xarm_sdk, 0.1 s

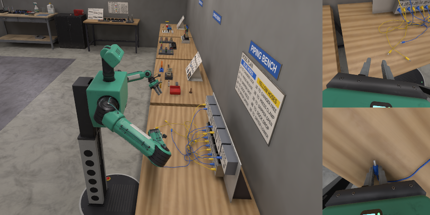R 366 -80 13, 5 6 -100, 75 -67 0, 14. L 381 554 217, 56 -27 -79, -44 -90 0, 33. Base. Camera 387 -1402 1184, 1 87 -50, 100 1 3
right.set_servo_cartesian([366.5, -79.6, 12.8, -180.0, -4.6, 48.2])
right.set_gripper_position(105)
left.set_servo_cartesian([381.4, 553.9, 216.9, 179.8, -38.2, -25.7])
left.set_gripper_position(252)
base.move(0.0, 0.0, 0.0)

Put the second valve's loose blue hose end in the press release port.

right.set_servo_cartesian([366.1, -81.7, 24.1, -180.0, -4.7, 48.1])
right.set_gripper_position(0)
left.set_servo_cartesian([381.7, 553.8, 217.1, 179.8, -38.2, -25.7])
